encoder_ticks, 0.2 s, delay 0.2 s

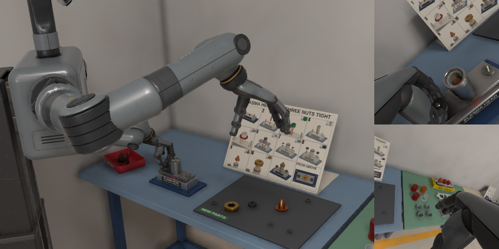R joints 49 92 -32 109 -99 71 -145, 542 -270 440, 0 0 -100, 100 0 0, 96, tips 17 -13 122, 29 106 123, 6 107 125, -18 107 121. L joints -33 29 -10 120 -11 -60 61, 364 384 66, -1 0 -100, -80 -60 0, 19, tips 19 -28 123, 25 -65 125, 6 -62 124, -13 -42 57. Torso joints 817. Camera 230 -1270 853, 13 93 -35, 98 -16 -7
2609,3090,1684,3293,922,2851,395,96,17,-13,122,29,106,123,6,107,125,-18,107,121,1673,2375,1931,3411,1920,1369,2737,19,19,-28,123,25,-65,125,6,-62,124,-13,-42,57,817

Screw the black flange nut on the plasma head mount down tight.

2608,3091,1685,3293,923,2850,395,96,17,-13,122,29,106,124,6,107,125,-18,107,121,1628,2542,1940,3426,2109,1554,2558,4,21,-64,108,23,-45,117,6,-47,117,-13,-43,56,817
